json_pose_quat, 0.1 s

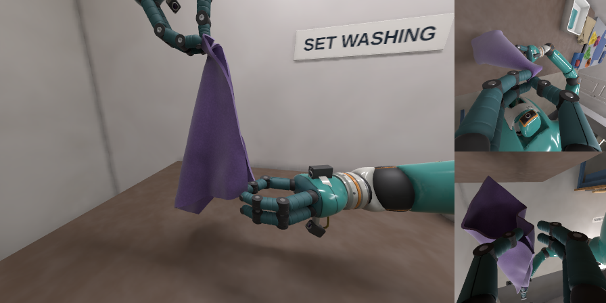R 428 48 150, -26 96 -7, -96 -26 0, 23, tips 0 -20 146, 12 19 146, -12 19 146. L 447 134 396, 5 -61 -79, 8 -79 61, 0, tips 0 7 144, 12 -7 145, -12 -6 145. Base. Head 15 15. Camera 198 24 290, 93 25 -26, 26 -97 0
{"right": {"position": [0.428, 0.048, 0.150], "rotation": [0.415, -0.581, 0.442, 0.543], "gripper": 0.023, "thumb": [0.000, -0.020, 0.146], "index": [0.012, 0.019, 0.146], "middle": [-0.012, 0.019, 0.146]}, "left": {"position": [0.447, 0.134, 0.396], "rotation": [0.322, 0.946, 0.045, 0.013], "gripper": 0.000, "thumb": [0.000, 0.007, 0.144], "index": [0.012, -0.007, 0.145], "middle": [-0.012, -0.006, 0.145]}, "base": [0.000, 0.000, 0.000], "head": [0.260, 0.263]}

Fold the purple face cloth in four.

{"right": {"position": [0.422, 0.058, 0.148], "rotation": [0.415, -0.581, 0.443, 0.542], "gripper": 0.019, "thumb": [0.000, -0.017, 0.146], "index": [0.012, 0.016, 0.146], "middle": [-0.012, 0.016, 0.146]}, "left": {"thumb": [0.000, -0.005, 0.138], "index": [0.012, 0.002, 0.141], "middle": [-0.012, 0.001, 0.142]}}
